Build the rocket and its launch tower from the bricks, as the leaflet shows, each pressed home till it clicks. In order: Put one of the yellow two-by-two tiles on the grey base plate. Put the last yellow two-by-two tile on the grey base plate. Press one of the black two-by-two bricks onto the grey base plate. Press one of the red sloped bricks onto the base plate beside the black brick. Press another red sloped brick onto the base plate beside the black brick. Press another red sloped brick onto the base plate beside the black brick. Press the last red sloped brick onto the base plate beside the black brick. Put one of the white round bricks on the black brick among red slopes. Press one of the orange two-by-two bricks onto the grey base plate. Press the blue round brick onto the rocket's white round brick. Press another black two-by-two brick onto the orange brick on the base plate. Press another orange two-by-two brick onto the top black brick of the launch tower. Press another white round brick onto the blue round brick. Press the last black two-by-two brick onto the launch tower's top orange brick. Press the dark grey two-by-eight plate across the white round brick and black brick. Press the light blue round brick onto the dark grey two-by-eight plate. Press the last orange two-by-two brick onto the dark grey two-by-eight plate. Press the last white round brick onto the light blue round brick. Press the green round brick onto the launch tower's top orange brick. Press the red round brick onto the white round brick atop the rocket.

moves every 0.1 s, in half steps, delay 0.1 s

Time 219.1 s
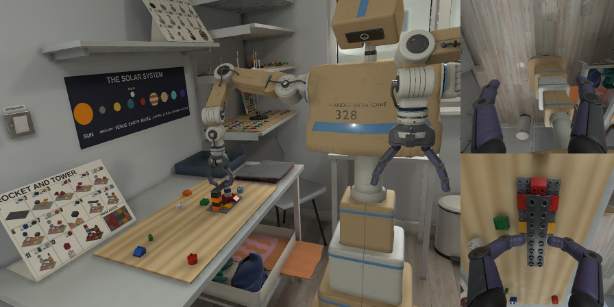C515 R481621561502600498588497452035t500473630i500524631e498509594 L602573425496600501413496549126t500575646i500426647e651497423

hold
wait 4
R501492502
R501484502
R503474500
R503468500
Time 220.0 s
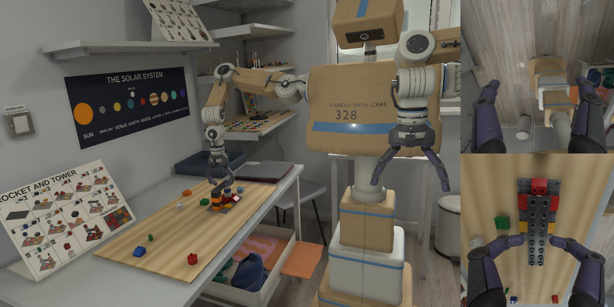C515 R481620561502600498588498452039t500472630i500527631e498508595 L602573425496600501413496549126t500575646i500426647e651497423

R503468500
R503472500
R503482500
hold
hold
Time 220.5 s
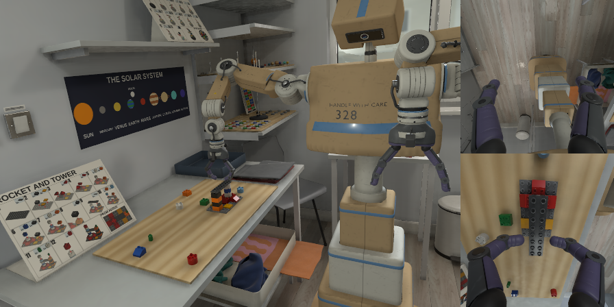C515 R481613561502600498588498452039t500472630i500527631e500504596 L602573425496600501413496549126t500575646i500426647e651497423

hold
Rt500499502i500502502
Rt500489510i500512510
Rt500474516i500529516
Rt500461513i500535514
Ri500529506
